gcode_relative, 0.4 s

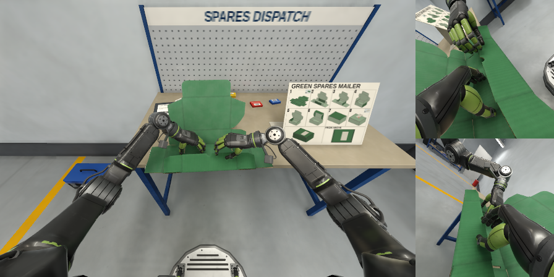R 475 -69 55, 9 41 -91, 17 89 42, 33, tips 19 27 123, 21 74 126, 4 75 125, -13 75 122, -28 77 109. L 516 75 17, 2 -1 -100, -10 99 -1, 81, tips 13 1 125, 20 -93 126, 4 -97 125, -12 -97 122, -27 -98 106. Base. Head 0 45. Camera 93 -2 533, 71 0 -70, 0 -100 0

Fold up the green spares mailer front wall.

T1 G91 G1 X-1.7 Y-1.2 Z5.6 A0.2 B-0.3 C0.6 S60.6
T1 M100 (thumb) -4.0 -6.5 -1.7
T2 G91 G1 X0.4 Y0.1 Z-0.3 A0.0 B0.0 C0.0 S79.9
T2 M100 (thumb) -0.2 1.7 -0.9
T2 M100 (index) -0.3 -0.7 -0.1
T2 M100 (middle) 0.7 0.0 -0.9
